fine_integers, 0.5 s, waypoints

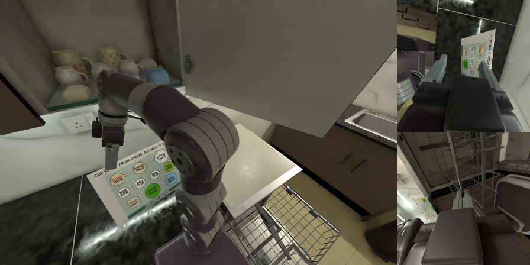R 370 -146 679, 1 92 -38, 0 -38 -92, 5. L -122 450 1293, -41 0 -91, 2 100 -1, 78. Base. Head 60 40. Camera -16 72 1618, 38 66 -64, 87 -50 0
36992,-14645,67947,-19622,134,-107,489,-12179,45027,129286,-257,-27199,92,7768,0,0,0,10475,6985

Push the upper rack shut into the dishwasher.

37246,5391,68084,-19665,164,-209,0,-12203,45213,129203,-259,-27209,105,7768,-1,-7,0,10459,6983
